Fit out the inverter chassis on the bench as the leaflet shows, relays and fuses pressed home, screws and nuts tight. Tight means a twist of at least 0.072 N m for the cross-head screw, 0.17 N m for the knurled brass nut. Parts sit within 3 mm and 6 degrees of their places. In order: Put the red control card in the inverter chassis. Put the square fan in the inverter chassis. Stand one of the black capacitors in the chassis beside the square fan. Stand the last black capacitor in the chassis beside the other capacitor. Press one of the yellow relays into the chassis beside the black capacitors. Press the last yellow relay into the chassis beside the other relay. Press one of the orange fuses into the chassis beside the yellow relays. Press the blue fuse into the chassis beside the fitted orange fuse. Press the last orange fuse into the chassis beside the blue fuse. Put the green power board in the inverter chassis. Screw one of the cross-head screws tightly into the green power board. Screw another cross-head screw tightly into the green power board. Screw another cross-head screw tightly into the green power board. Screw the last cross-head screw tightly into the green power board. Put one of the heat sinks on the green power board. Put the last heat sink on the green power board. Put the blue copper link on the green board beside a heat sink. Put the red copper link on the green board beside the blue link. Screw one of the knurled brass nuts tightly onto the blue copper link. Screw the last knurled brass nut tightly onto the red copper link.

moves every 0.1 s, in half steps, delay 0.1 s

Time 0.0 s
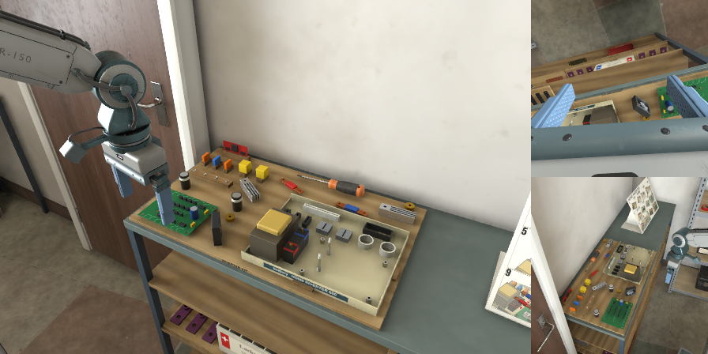C535 R447611389500600500424500565110e382516343

hold
B500500497
B500500488
B499500476
R501500498 B499500463
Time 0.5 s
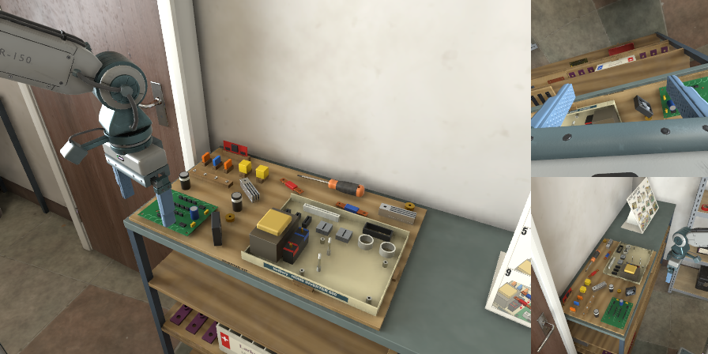C535 R448611387500600500425500566110e382516343

B499500452
R501500498 B499500443
B498500435
R501500498 B498500429
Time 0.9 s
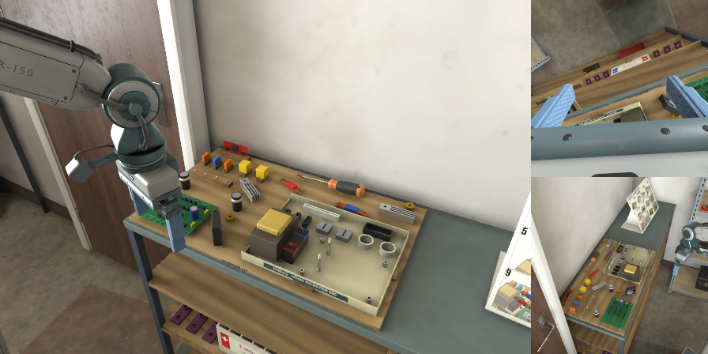C535 R457611372500600500436500577110e385516339

B498500424
B499500422
B498500421
B498500421
